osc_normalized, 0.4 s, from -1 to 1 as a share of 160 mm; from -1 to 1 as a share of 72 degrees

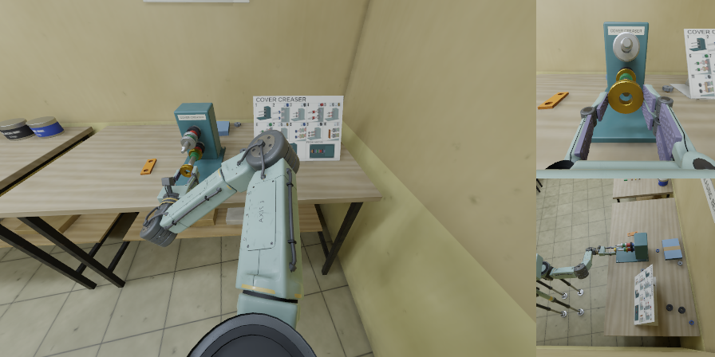R 811 175 90, 99 -14 0, -14 -99 0, 53. Base. Head -12 40. Camera 239 -17 506, 75 -15 -64, -20 -98 0

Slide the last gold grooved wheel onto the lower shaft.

[0.060, -0.011, -0.003, 0.000, 0.000, 0.000, 0.33, 0.000, 0.000, 0.000, 0.000, 0.000]
